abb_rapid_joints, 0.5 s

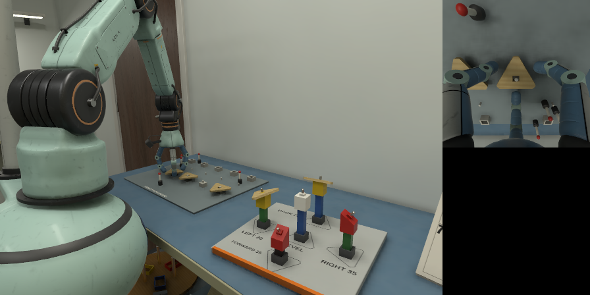R joints -34 41 106 -4 31 -22, 402 279 30, -1 0 -100, 50 86 0, 62, tips 0 -39 147, 34 19 147, -34 19 147. Torso joints 322. Base. Camera -153 -591 348, 66 72 -23, 73 -68 -4
MoveAbsJ [-34.2,41.0,105.5,-3.9,30.5,-22.2], vmax, fine, tool0;
g_MoveTo 62.1;
Set_thumb [0.0,-39.3,146.8];
Set_index [33.6,19.3,146.8];
Set_middle [-34.0,19.3,146.5];
Set_torso [321.6];
Set_base [0.0,0.0,0.0];

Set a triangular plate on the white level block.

g_MoveTo 26.3;
Set_thumb [0.0,-24.1,146.2];
Set_index [20.0,11.5,146.2];
Set_middle [-19.4,11.5,146.0];
